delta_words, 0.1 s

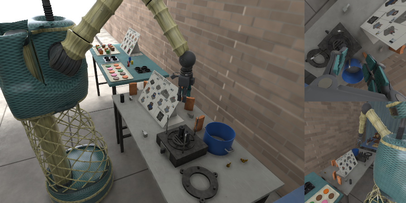R 206 562 942, 6 100 6, 50 -9 86, 54. Base. Camera 892, 2 54 84, 100 -3 0

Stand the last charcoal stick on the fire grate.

R right 4 down 7 away 50 tipaway 4 ccw 1 tipright 3 B500500500
